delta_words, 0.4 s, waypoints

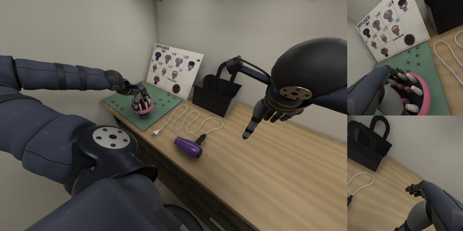R 241 258 227, 0 100 0, 76 0 65, 96, tips 15 -12 123, 21 106 124, 4 106 125, -13 107 122, -28 104 102. L -165 396 489, 5 100 1, -31 2 -95, 96, tips 14 19 120, 21 -109 123, 4 -110 124, -12 -106 121, -28 -101 104. Base. Head 49 44. Camera 493, 0 70 72, 100 0 0

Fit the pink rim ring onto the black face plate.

R away 1 L down 5 tipaway 0t498491502i498509503m500504501r501504501l500500500 B500500500
